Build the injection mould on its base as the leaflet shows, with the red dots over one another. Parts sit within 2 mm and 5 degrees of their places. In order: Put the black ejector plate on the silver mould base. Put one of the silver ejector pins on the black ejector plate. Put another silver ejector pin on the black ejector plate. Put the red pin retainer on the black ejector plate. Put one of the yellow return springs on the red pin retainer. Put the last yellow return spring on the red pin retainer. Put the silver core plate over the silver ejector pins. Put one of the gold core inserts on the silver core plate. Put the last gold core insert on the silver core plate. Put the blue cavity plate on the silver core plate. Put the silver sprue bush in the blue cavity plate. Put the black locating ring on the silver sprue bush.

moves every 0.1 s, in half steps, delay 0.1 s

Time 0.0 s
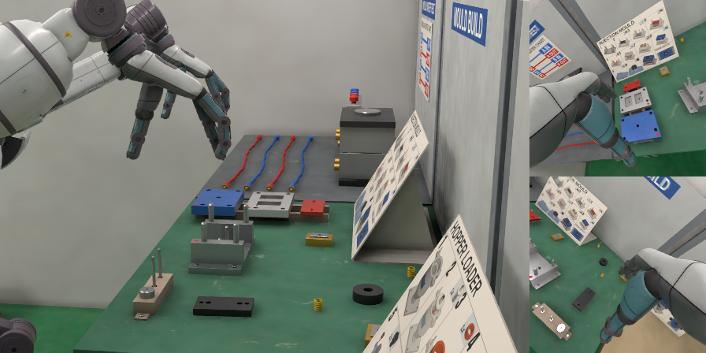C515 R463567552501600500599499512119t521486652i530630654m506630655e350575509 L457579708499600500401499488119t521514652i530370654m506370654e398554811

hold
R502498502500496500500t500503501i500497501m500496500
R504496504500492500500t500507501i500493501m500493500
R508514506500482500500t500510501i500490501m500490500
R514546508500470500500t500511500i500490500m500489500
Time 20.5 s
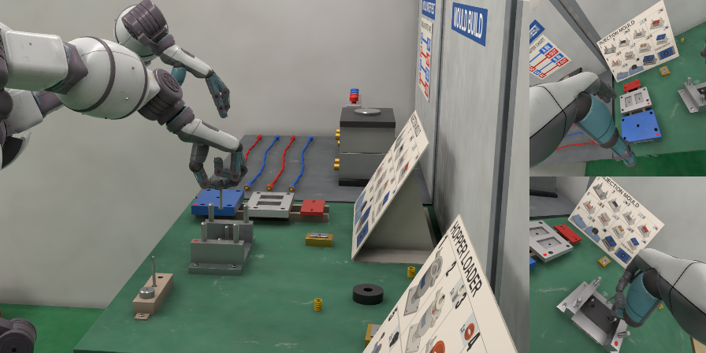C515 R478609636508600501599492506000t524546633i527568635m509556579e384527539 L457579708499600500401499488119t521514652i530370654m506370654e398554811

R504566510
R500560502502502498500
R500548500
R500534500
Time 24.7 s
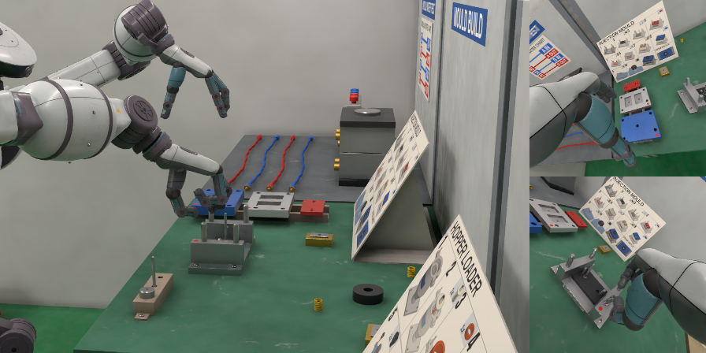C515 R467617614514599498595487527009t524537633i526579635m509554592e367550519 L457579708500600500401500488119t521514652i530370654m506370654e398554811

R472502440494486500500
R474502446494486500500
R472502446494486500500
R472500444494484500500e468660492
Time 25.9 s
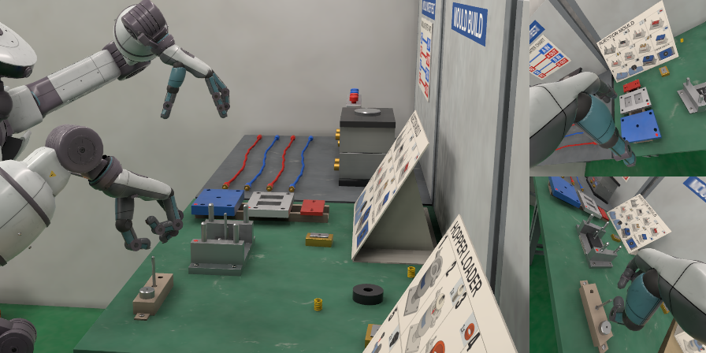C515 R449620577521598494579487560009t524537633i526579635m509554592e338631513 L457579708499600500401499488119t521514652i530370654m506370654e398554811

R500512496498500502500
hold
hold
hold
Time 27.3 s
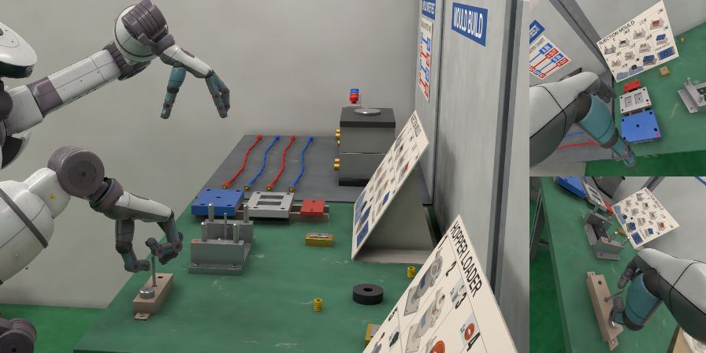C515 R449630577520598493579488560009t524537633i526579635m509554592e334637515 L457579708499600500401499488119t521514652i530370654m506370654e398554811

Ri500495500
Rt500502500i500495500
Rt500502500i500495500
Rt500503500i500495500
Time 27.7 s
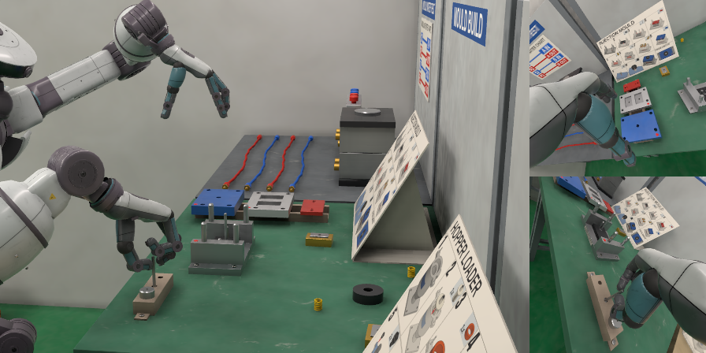C515 R449630577520598493579488560001t524542633i527572635m509554592e334637515 L457579708499600500401499488119t521514652i530370654m506370654e398554811

Rt500503500i500495500
Rt500504500i500496500
Rt501500500i500499499
Rt501501499i501498498m500500499
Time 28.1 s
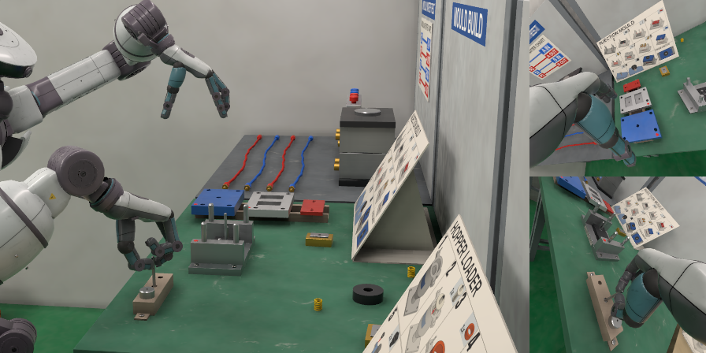C515 R449630577520598493579488560000t524545633i527568636m509554592e334637515 L457579708499600500401499488119t521514652i530370654m506370654e398554811

Rt501503498i501496497m500499496
R500500500
R500488500t500504499m500500496
R500474502m500500496
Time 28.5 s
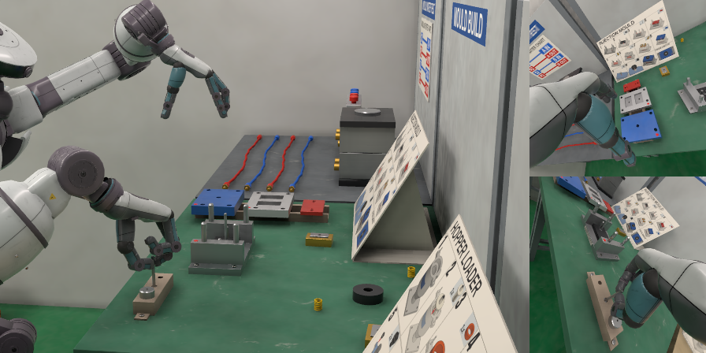C515 R449630577520598493579488560000t524545633i528567635m509554589e334637515 L457579708499600500401499488119t521514652i530370654m506370654e398554811

R506466512500504500500m500500496
R516464526500510500500m500500496
R530462548500518502500
R540460566500524502500m500500496
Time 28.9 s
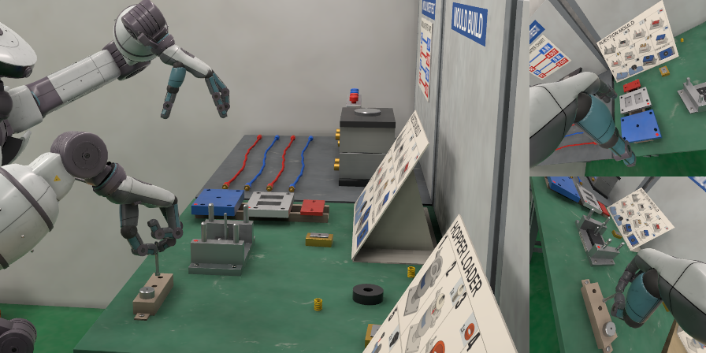C515 R451622580519598492582488556000t524545633i528567635m509554584e338630513 L457579708499600500401499488119t521514652i530370654m506370654e398554811

R540464566500524500500
R534470558500522498500m500500497
R530472552502520498500m500501498
R530472550502520498500
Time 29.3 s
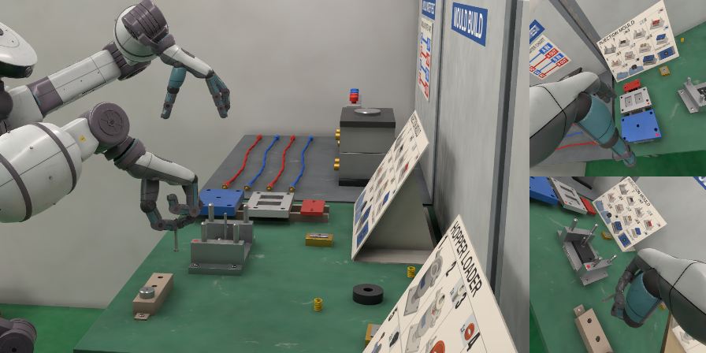C515 R459615593516598488591490541000t524545633i528567635m509554580e350600508 L457579708499600500401499488119t521514652i530370654m506370654e398554811

R532472552502520498500
R534472556500520498500e554364530
R536468562500522498500e570382544
R542464572502526498500e588392558
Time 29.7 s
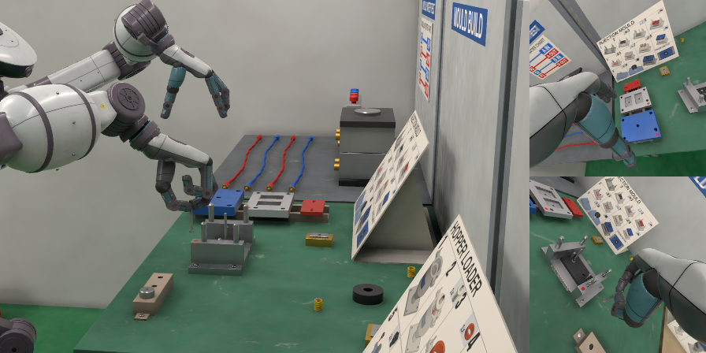C515 R465609604515598486596489527000t524545633i528567635m509555579e359567512 L457579708499600500401499488119t521514652i530370654m506370654e398553811

R546464580500528498500e600400570
R544474578500528498500e594408576
R538494566500524498500e578426572
R526518546500516498500
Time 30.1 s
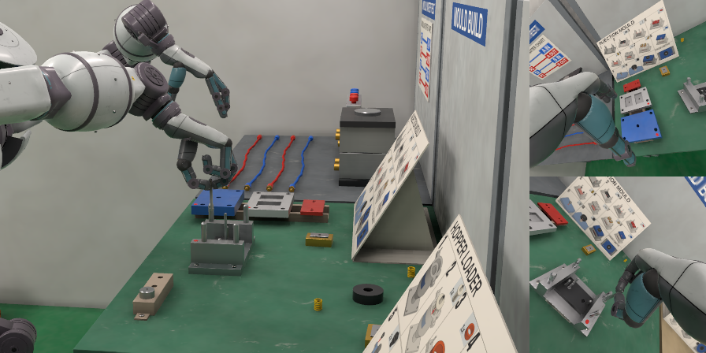C515 R474603620512598484599489507000t524545633i528567635m509555579e379545526 L457579708499600500401499488119t521514652i530370654m506370654e398553811

R514544526500510498500
R506558508
R502562502
R500564500500500500500
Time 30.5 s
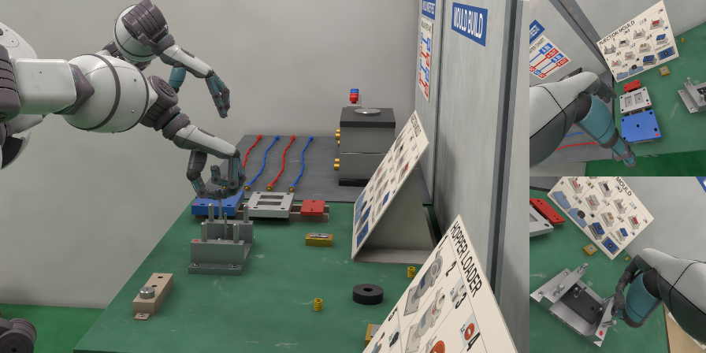C515 R477612625512598483599488500000t524545633i528567635m509555579e388539535 L457579708499600500401499488119t521514652i530370654m506370654e398554811

R500558500
R500550500
R498536500
R498518500
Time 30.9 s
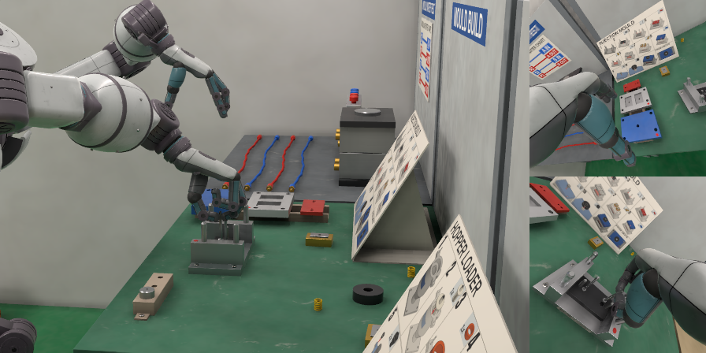C515 R477624625511598483599488500000t524545633i528567635m509555579e392542535 L457579708499600500401499488119t521514652i530370654m506370654e398554811

hold
hold
R498506494
R498510492t501504498i500497499m500501499
R500510492
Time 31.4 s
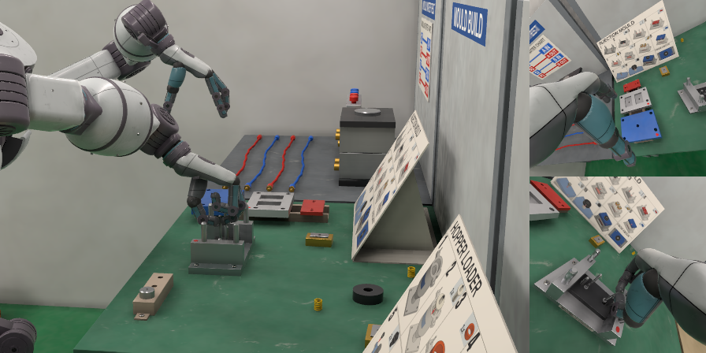C515 R477626625512598483599488500000t524545633i528567635m509555579e392544535 L457579708499600500401499488119t521514652i530370654m506370654e398554811

R502506496
R502506498
R502508500t501503499i500497499m500500501
R500510500
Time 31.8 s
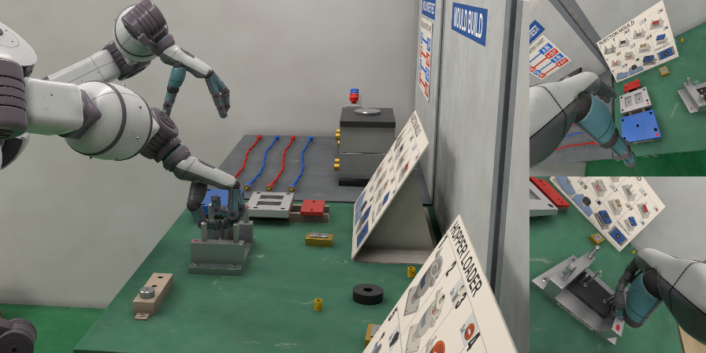C515 R477627624512598483599488500000t524546632i527567635m509556579e392545534 L457579708499600500401499488119t521514652i530370654m506370654e398554811

R500510500
hold
Rt501504499i501496499m500500499
Rt500502500i501497499m500499500
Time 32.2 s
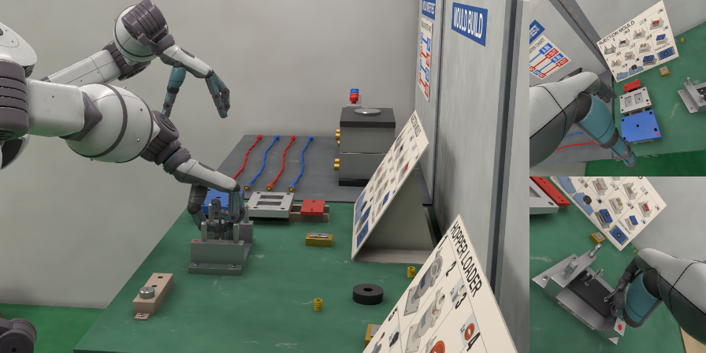C515 R477629624512598483599488500000t525547632i528565635m509556579e393545534 L457579708499600500401499488119t521514652i530370654m506370654e398554811

R498500500i501497498m500500499
R500498500t500502499m500500501
R500488500t500499500i500501499m500500503
R502478500t500495501i499508501m500500507e494498496
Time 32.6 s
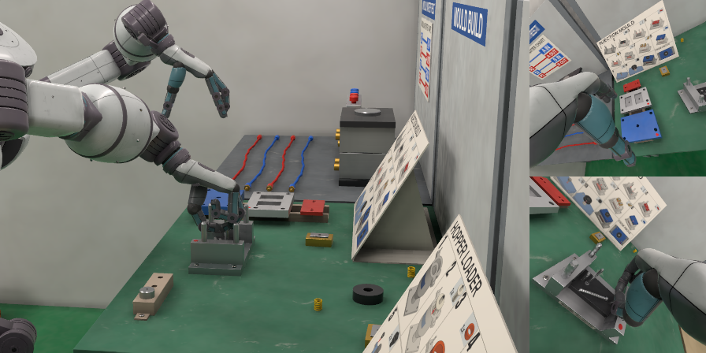C515 R477629624512598483599488500000t525548632i528564635m509556579e393545534 L457579708499600500401499488119t521514652i530370654m506370654e398554811

R500474500t500492502i498512501m500499512e492498494
R500478498t500493501i498511501m500499510
R500486500
Rm500500503
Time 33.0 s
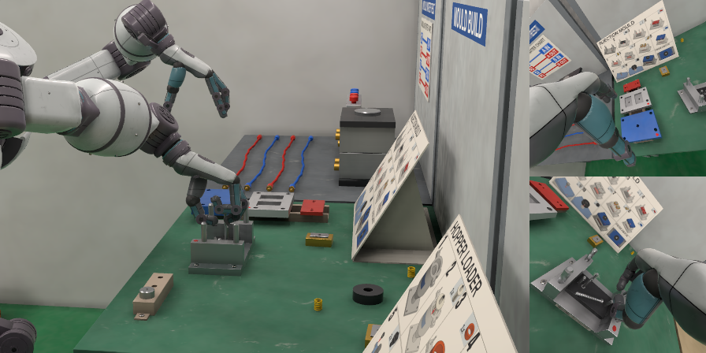C515 R477624623512598483599488500003t525541633i527575635m509554590e391544534 L457579708499600500401499488119t521514652i530370654m506370654e398554811

Rm500500501
hold
R500500500498498500500
R498504508492494502500
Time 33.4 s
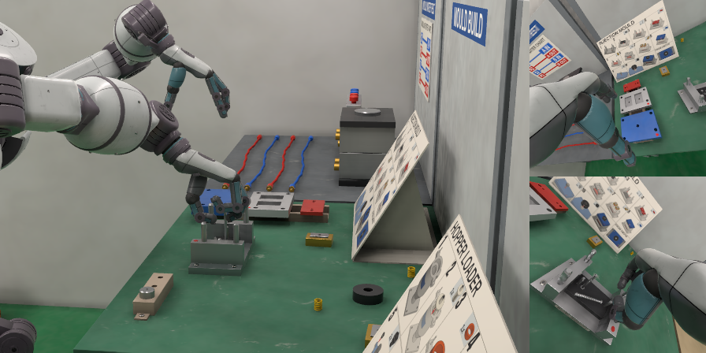C515 R477623624512598483599488500006t524540633i526578636m509554593e391544534 L457579708499600500401499488119t521514652i530370654m506370654e398554811

R494510516484490504500
R492514522478486506500
R492516524476484506500
R492518524476486506500
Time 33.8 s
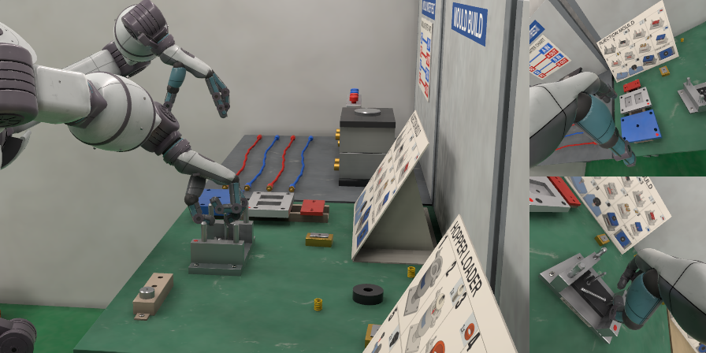C515 R476625626511595472599492510006t524540633i526578636m509554593e395540539 L457579708499600500401499488119t521514652i530370654m506370654e398553811

R492522522480488506500
R496528518488492506500
R500532512494496504500
R500530508
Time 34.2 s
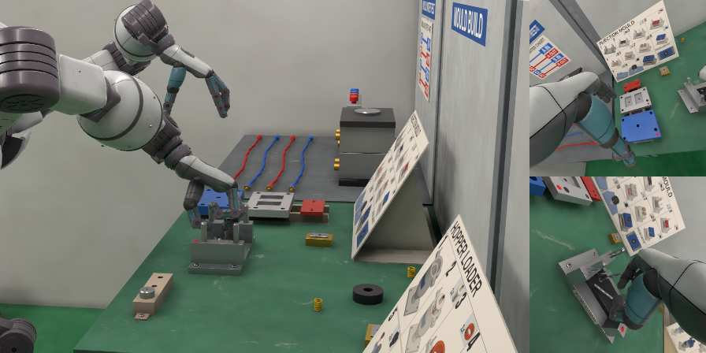C515 R475630630509592461598497518006t524540633i526578636m509554593e402535548 L457579708499600500401499488119t521514652i530370654m506370654e398553811

R500526506
R500516504
hold
hold
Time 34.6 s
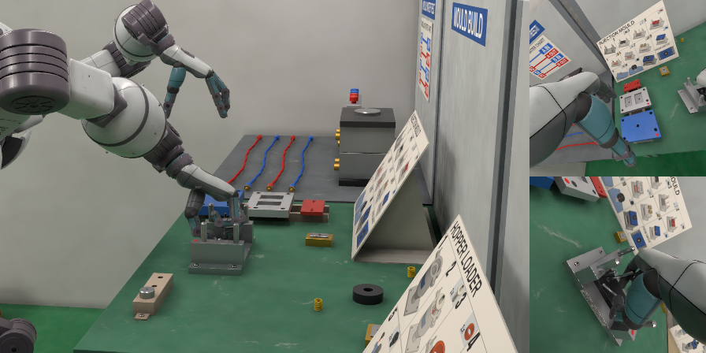C515 R475635631509591460598498518006t524540633i526578636m509554593e405536550 L457579708499600500401499488119t521514652i530370654m506370654e398554811

hold
R500506500
R502512502
R502516502
R502514502500500498500
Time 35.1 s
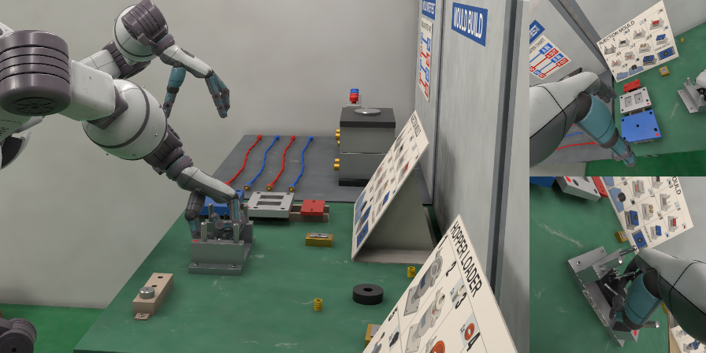C515 R475636631509591461598498518006t524540633i526578636m509554593e406536550 L457579708499600500401499488119t521514652i530370654m506370654e398554811

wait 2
R500502500
hold
Rt500502500i500498500
Rt500505500i501495500
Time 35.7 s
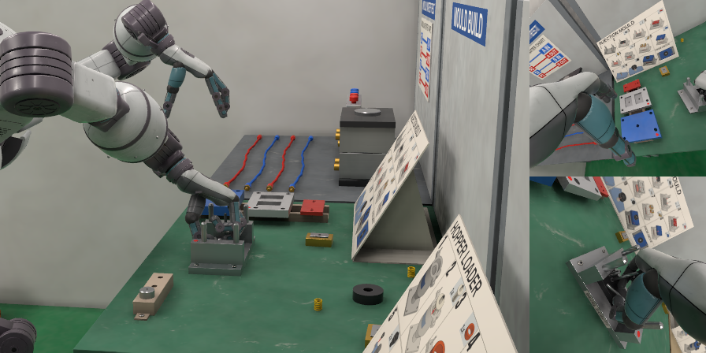C515 R475638632510591461598497518006t524540633i526577635m509554593e407537551 L457579708499600500401499488119t521514652i530370654m506370654e398554811

hold
Rt500504500i501495500
Rt499503500i500496501
Rt500503500i500496501
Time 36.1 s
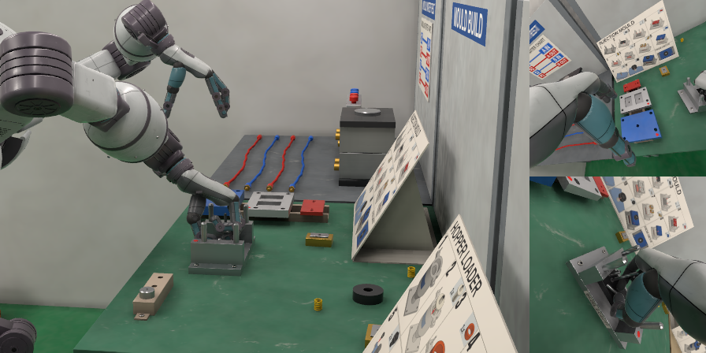C515 R475638632510591461598497518000t525545633i527572635m509554593e407537551 L457579708499600500401499488119t521514652i530370654m506370654e398554811

Rt500503500i500501501
Rt500504500i500501500
Rt500504500
R500498498t500501500
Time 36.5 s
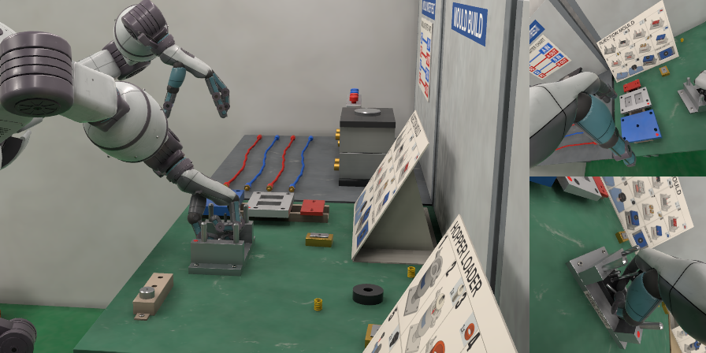C515 R475637632510591461598497518000t524548633i527571635m509554593e407537551 L457579708499600500401499488119t521514652i530370654m506370654e398554811

R500492498t500500499i500498499m500500499
R500486500t500501498i500495498m500499496
R500482500
R500482498i500497499m500500496
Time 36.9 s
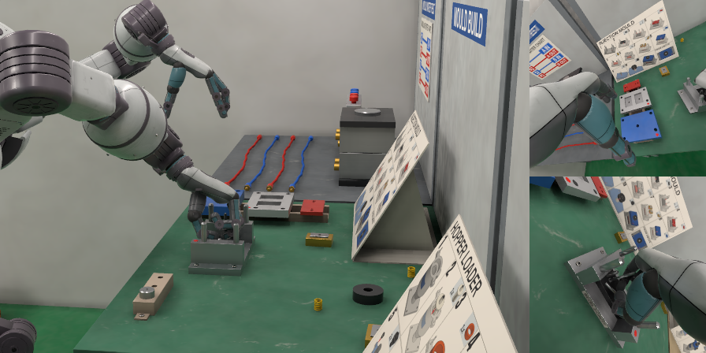C515 R475636632510591461598497518000t524550632i527569634m509554590e406536551 L457579708499600500401499488119t521514652i530370654m506370654e398554811

R500482498t500501500i500499500m500500496
Rt500500501i500500501m500500496
R500496500m500500497
Rt500501500i500499500m500501498
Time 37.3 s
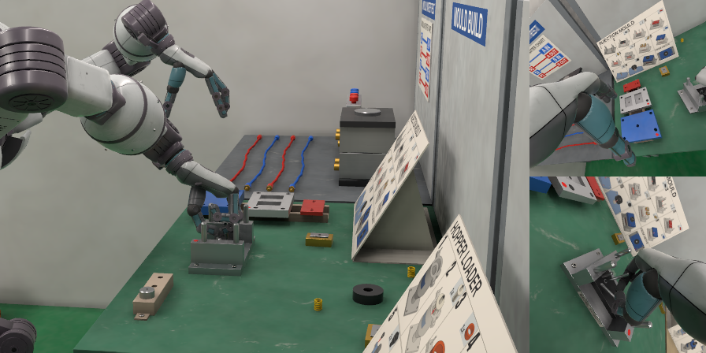C515 R475633631510591461598497518000t524550633i528568635m509554586e405535550 L457579708499600500401499488119t521514652i530370654m506370654e398554811

Rt500503499i500498499m500501498
R500500500502500500500
R500502498512500502500t500499499i500501499m500500501
R502504496522502504500t500493500i499506500m500501504
R502506494530502504500t500489502i499509501m500501506
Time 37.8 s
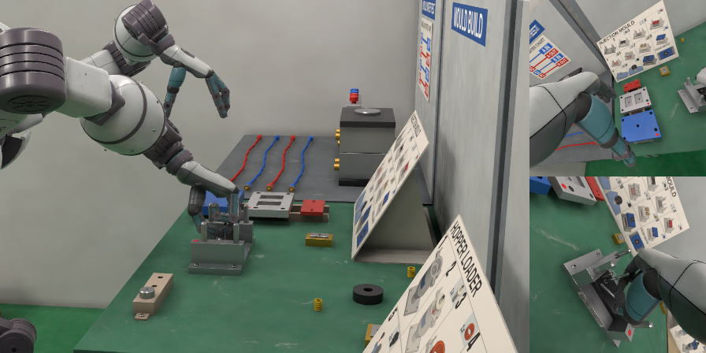C515 R475633632510593463598497518000t524550633i528568634m509555584e404536548 L457579708499600500401499488119t521514652i530370654m506370654e398554811

R502508494534502506500t500491501e464554440
R502510494534504506500e462556438
R504512494534504506500m500499504
R502512496528502504500
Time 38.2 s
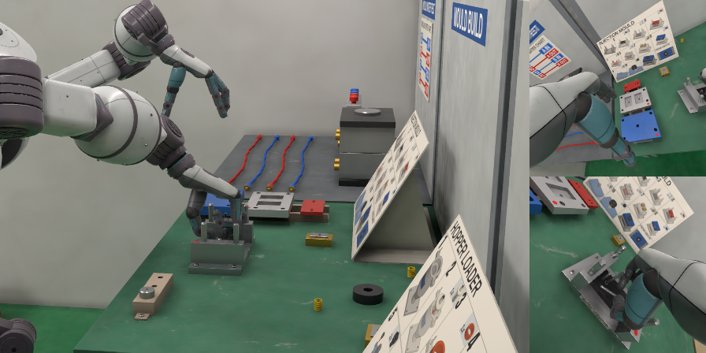C515 R475635631505599485599497515005t524540633i527577635m509556589e397546537 L457579708500600500401500488119t521514652i530370654m506370654e398554811

R502514496520502504500
R500516498512502502500
R500516500
hold
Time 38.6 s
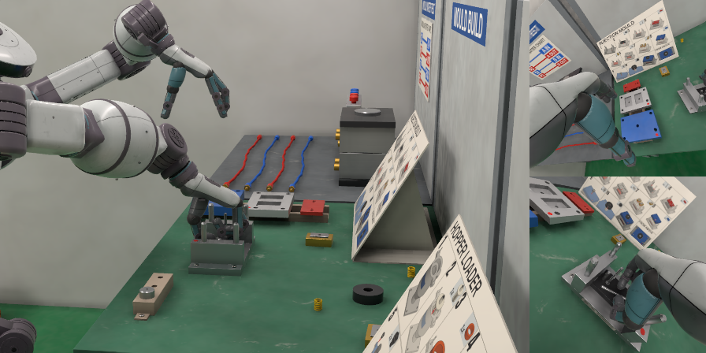C515 R476638631502600500599498513006t524540633i527577636m509554593e393553531 L457579708499600500401499488119t521514652i530370654m506370654e398554811

hold
R498502500
hold
R500502500t500503500i500499500
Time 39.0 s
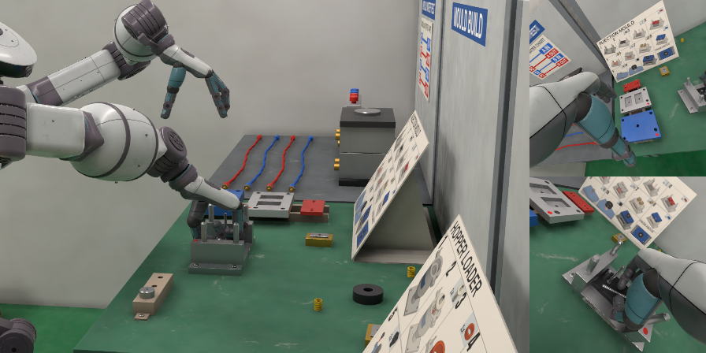C515 R475639631502600501599498513006t524540633i527577635m509554593e393553530 L457579708499600500401499488119t521514652i530370654m506370654e398553811

Rt500506500i500495500
hold
R500500500t500504500i500496501
Rt500503500i500496501
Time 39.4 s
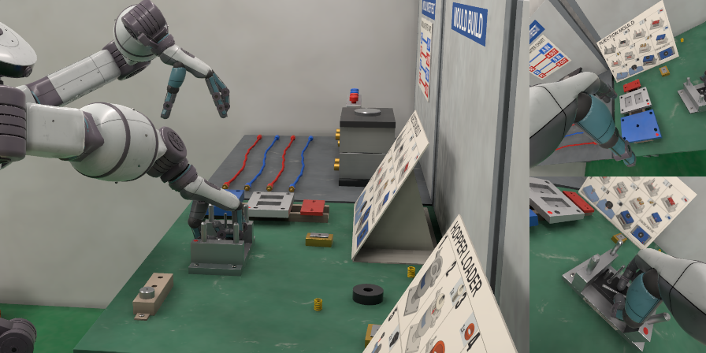C515 R475639631502600501599498513000t524544633i527573635m509554593e393553530 L457579708499600500401499488119t521514652i530370654m506370654e398553811

Ri500496501
Rt500503500i500495500
Rt500504500i500499500
Rt500504500
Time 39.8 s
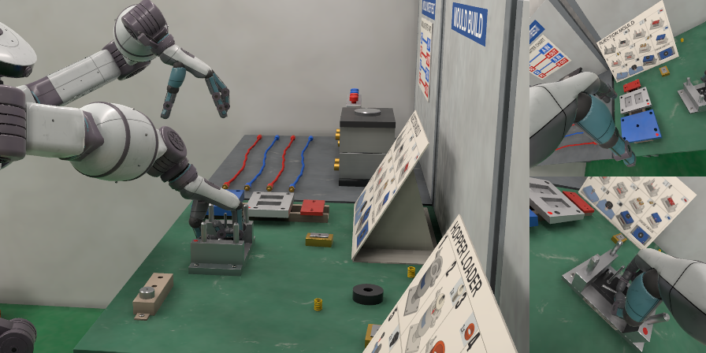C515 R476638631502600501599498513000t524547633i527569636m509554593e393553530 L457579708499600500401499488119t521514652i530370654m506370654e398553811

Rt500500499i500498499
Rt501501498i501495498m500500498
Rt501502497m500499496
hold
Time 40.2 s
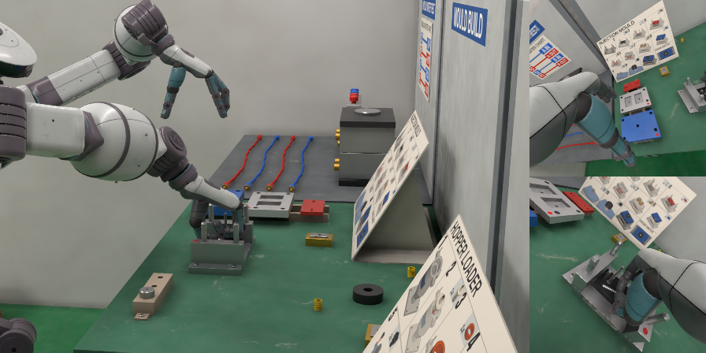C515 R475638631502600501599498513000t524548633i527568636m509555592e393553531 L457579708499600500401499488119t521514652i530370654m506370654e398553811

Rm500500496
R500496500m500500496
R500492500m500500496
R500486500m500500496
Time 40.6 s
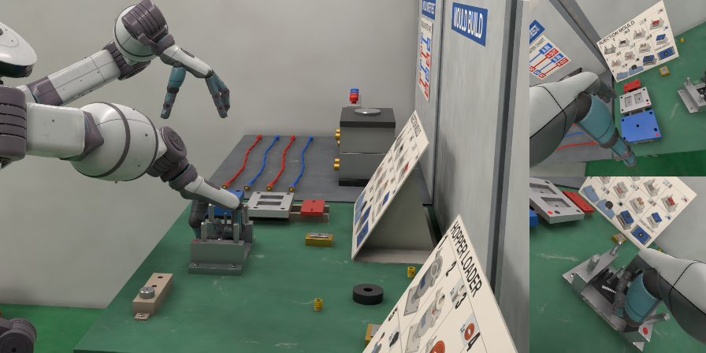C515 R475638631502600501599498513000t524547633i528568635m509554587e392553530 L457579708499600500401499488119t521514652i530370654m506370654e398554811

R500482500
R500480500m500500496
R500482500
R500488500m500500497
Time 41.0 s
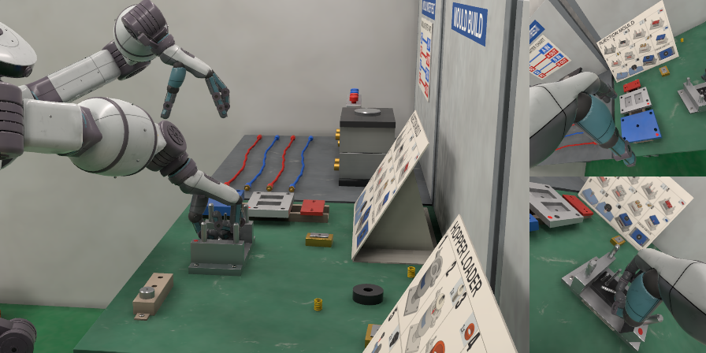C515 R475635631502600501599498513000t524548633i528567635m509554583e391552530 L457579708499600500401499488119t521514652i530370654m506370654e398553811

Rm500501498
hold
hold
Lm500501500
Li498500500m500518500
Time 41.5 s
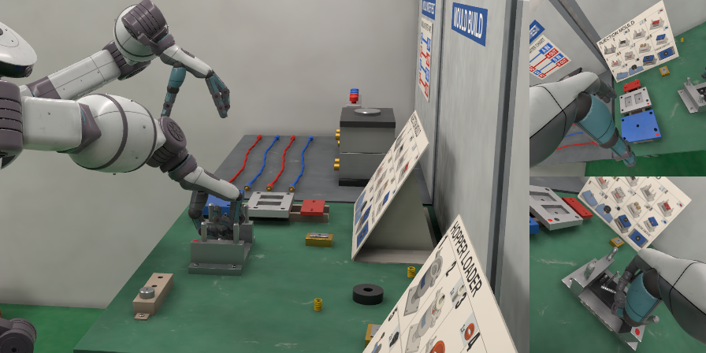C515 R475633631502600501599498513000t524548633i528567635m509555579e391551530 L457579708499600500401499488119t521514652i530370654m506370654e398553811

Li495500500m501557481
Li493500499m502567457
Li494500499m502552443
Lm502522458
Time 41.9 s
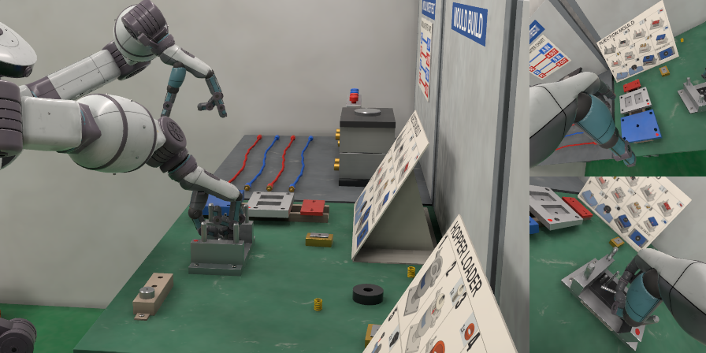C515 R475633631502600501599498513000t524548633i528567635m509555579e391551530 L457579708499600500401499488091t521514652i524371653m507434625e398553811

hold
Lm500501493
hold
R500496500 L502502496t500498501i500510502
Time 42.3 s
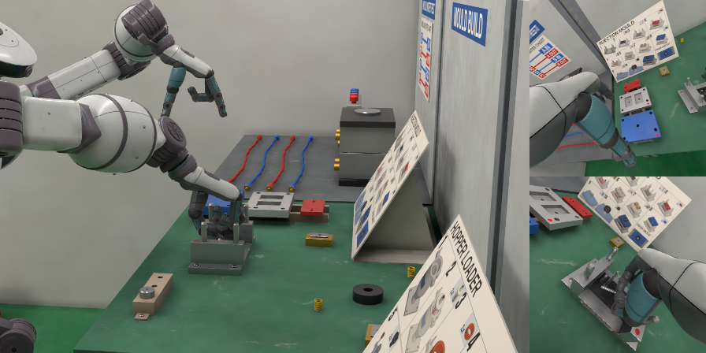C515 R475633631502600501599498513000t524548633i528567635m509555579e391551530 L457579708499600500401499488085t522514652i522371653m508446593e398553811

R500484498504502500500 L512506488496502500500t500494501i500513502
R502472496506502500500 L522510476492502498500t500491501i500514501
R502464496508502500500 L534516462486504496500t500489501i500512500
R504458496512504502500 L544518450482504496500t500489501i500511500
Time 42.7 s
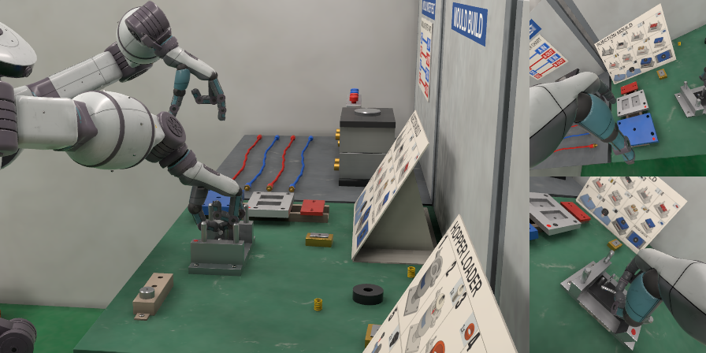C515 R475629631502600503599497512000t524548633i528567635m509555579e389551529 L460580704500600496401500489072t522508653i522385654m508446593e400555810

R508456494514506502500 L552524444480504496500i500511497e530532480
R514456492516506500500 L556526440478506496500t499496498i500510491e530534478
R522462490518506500500 L558526440478506494500t499494499i501510486e530534476
R530472490520508500500 L556526440478506494500t500491499i503509484
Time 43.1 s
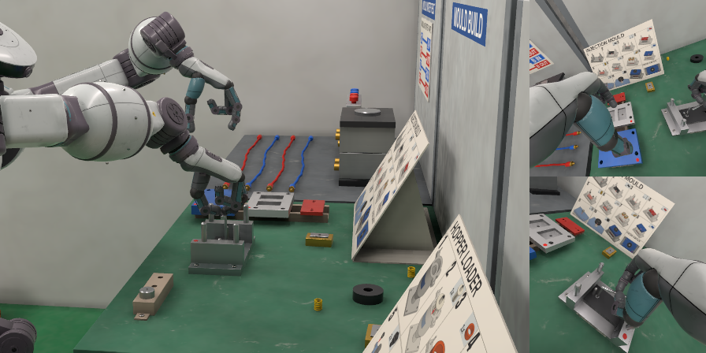C515 R477620630502599514600497508000t524548633i528567635m509555579e385552526 L472585692502598482400501493054t521497653i522401648m508446593e406561806

R542480488524508500500 L556524438478504492500t500491498i502509489
R550490488528508498500 L556528438478504492500t501490492i502509495
R560496486530508498500 L556528438476504492500t502489484i501510499e528544472
R564500486532508498500e504532492 L558528438476506494500t502489482i501510500e526544474
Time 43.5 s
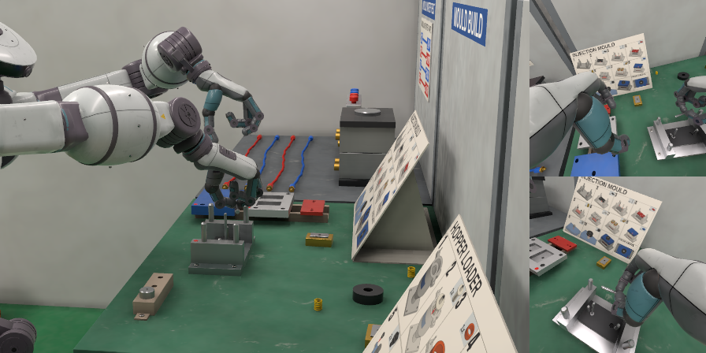C515 R487616629503595531600496502000t524548633i528567635m509555579e383556524 L484590678505594468400504496035t522485649i525412635m508446593e413569800

R566502486532508498500e508532494 L558526440478506492500t502490487i501505500e526546472
R566506486532510498500 L556528440478504492500t501491495i501504500e526550470
R562508488534508498500 L556526438476504492500t500491499i500502500e524548468
R554516490532508498500 L556528438476504492500t500493500
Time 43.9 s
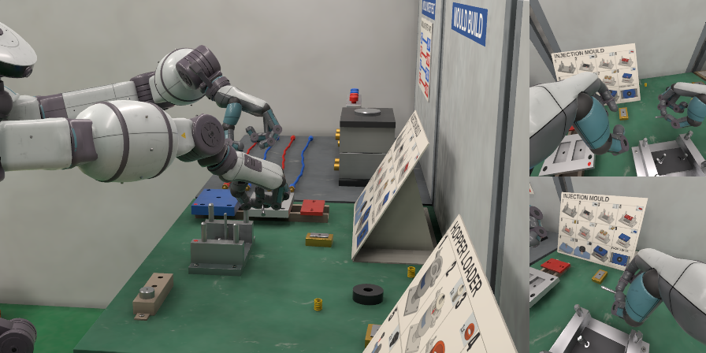C515 R501616627506585552600496495000t524548633i528567635m509555579e385561523 L496596664508588454400508499018t524472633i526420635m508446593e419578793

R546524490530508498500 L554530440478504492500t500496500
R536534492528506498500 L548536444482502492500t500497500
R526542494524506498500 L540540448484502492500t500497500
R518546494520504498500 L532544452486502494500t500500499e514546470
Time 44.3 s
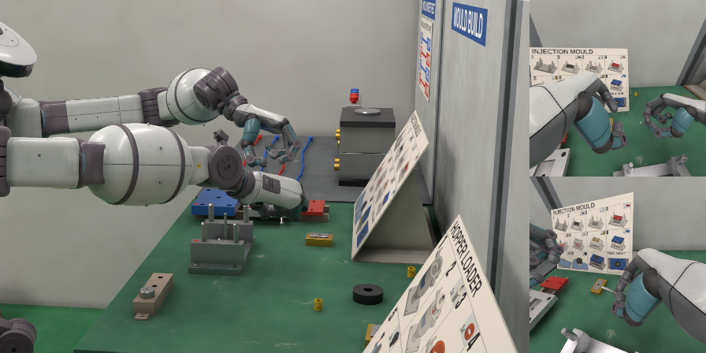C515 R510621626508573568600497490000t524548633i528567635m509555579e388566524 L507602652510581442401513500011t524465634i526421635m508446593e424589785

R510548498518504498500 L526548458488502496500t501497498i501504498m500500499e512542472
R506550498516504498500 L520550462492500496500t500499500i500501500m500500501e510540474
R502548500514502498500 L512550468494500496500t500499500i500502500m501500500e506540478
R500542498512502498500 L506550472t500501501i500498501m500500501e504536482
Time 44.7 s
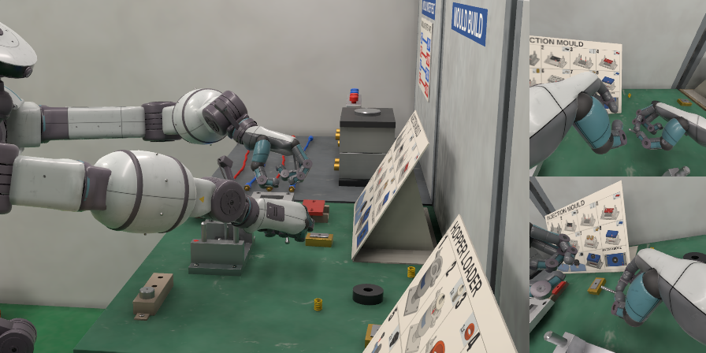C515 R512631626511564576599498488000t524548633i528567635m509555579e389572523 L512612642511576437401515501008t524463633i526423634m508446593e427597778

R500532498510502498500 L504548476t500499500e504532482
R500524500508502498500 L502548478498500500500e504530482
R500512500 L502544480t500499500
L500542482
